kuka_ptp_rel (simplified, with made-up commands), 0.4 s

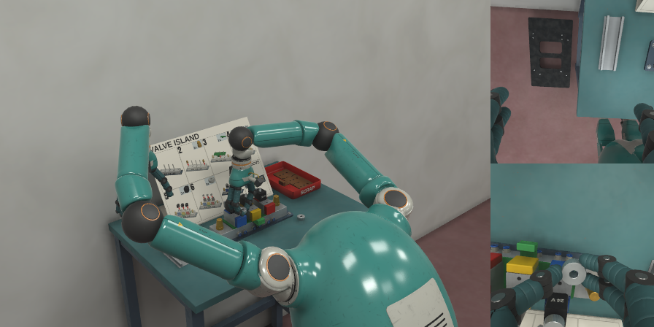R joints 141 40 -73 91 113 -98 -16, 451 33 126, 0 1 -100, -18 98 1, 16, tips 0 -17 145, 12 15 146, -12 16 146. L joints 169 86 -104 84 -61 115 -57, 470 346 261, 0 0 -100, 0 -100 0, 126, tips 0 75 145, 12 -74 147, -12 -74 147. Torso joints 321. Base. Camera -750 920 1007, 72 -54 -44, -61 -79 -3

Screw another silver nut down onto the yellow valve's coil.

R: PTP_REL {A1 -2.47, A2 1.44, A3 4.92, A4 -4.29, A5 -2.83, A6 -5.87, A7 -49.45}
R: GRIP(0.9)
